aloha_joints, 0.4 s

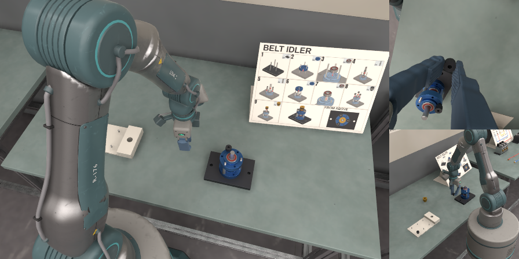R joints 12 24 127 1 29 67, 440 -84 140, 0 1 -100, 98 18 0, 19. Torso joints 268. Base. Camera -24 -268 938, 53 17 -83, 27 -96 -3
[0.209, 0.420, 2.217, 0.024, 0.508, 1.161, 0.21, 0.268, 0.000, 0.000, 0.000]

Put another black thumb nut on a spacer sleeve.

[0.468, 0.451, 2.078, 0.001, 0.613, 1.073, 0.11, 0.268, 0.000, 0.000, 0.000]
